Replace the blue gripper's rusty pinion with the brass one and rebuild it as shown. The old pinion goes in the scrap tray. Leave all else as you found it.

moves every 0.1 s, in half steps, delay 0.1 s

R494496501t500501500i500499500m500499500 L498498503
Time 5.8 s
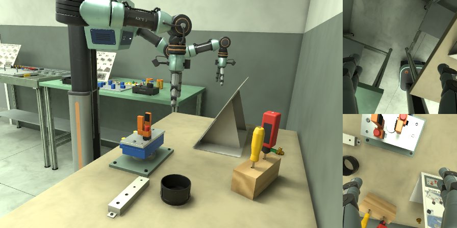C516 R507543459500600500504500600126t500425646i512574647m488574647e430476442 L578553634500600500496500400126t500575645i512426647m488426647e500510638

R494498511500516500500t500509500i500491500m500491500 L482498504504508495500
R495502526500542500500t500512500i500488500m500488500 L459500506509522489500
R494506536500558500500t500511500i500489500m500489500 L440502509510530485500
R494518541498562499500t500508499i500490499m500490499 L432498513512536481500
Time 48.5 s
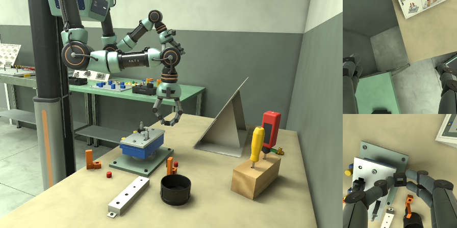C516 R503570472500600500600500502018t500483645i512518647m488518646e424513472 L504517607547588500439533428126t500575645i512426647m488426647e414514615

R535582563500454497500
R521580542500464497500
R510570520501476498500
R501552506501490498500
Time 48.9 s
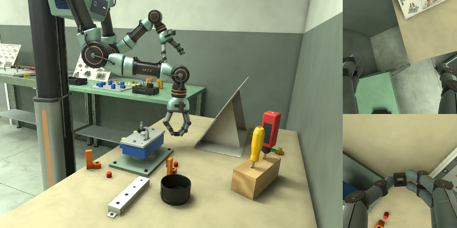C516 R511587486499600499594501535018t500483645i512518647m488518646e434511484 L504517607547588500439533428126t500575645i512426647m488426647e414514615

R498536499
R498526499
R497520498t500506499i500492497
R496512499
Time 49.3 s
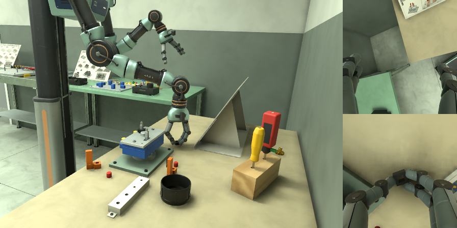C516 R512596487500600500592500539014t500484644i512517647m488513645e438509485 L504517607547588500439533428126t500575645i512426647m488426647e414514615

hold
hold
Rt500505498i500494498
Rt500502499i500498499
Rt500499500i500501500m500501500
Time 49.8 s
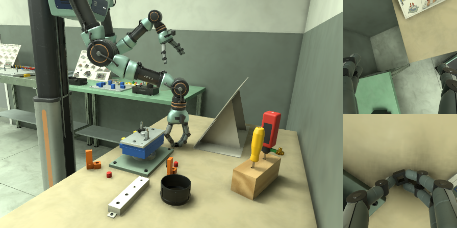C516 R512598487500600500592500539014t500484645i512517646m488513645e438509485 L504517607547588500439533428126t500575645i512426647m488426647e414514615

Rt500498500i500502500m500503500
Rt500496500i500503500m500504500
Rt500495500i500504500m500505500
Rt500493500i500506500m500506501
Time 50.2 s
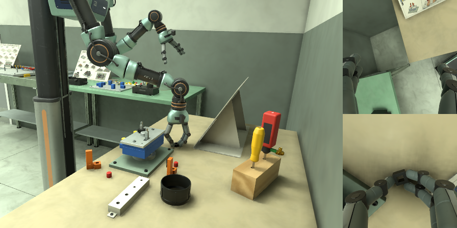C516 R512598487500600500592500539018t500482645i512519646m488515645e438509485 L504517607547588500439533428126t500575645i512426647m488426647e414514615

Rt500493501i500507501m500506501
Rt500494501i500506501
Rt500495501i500505501m500503501
R498496499i500504501
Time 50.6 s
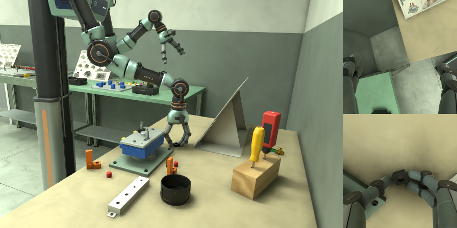C516 R512598487500600500592500539030t500475645i512523646m488521646e438509485 L504517607547588500439533428126t500575645i512426647m488426647e414514615

R498480499
R498460499500498500500t500504499i500497500m500498500
R492438497500490500500t500509498i500493499m500495499
R483424492500478500500t500503500i500497500m500501500
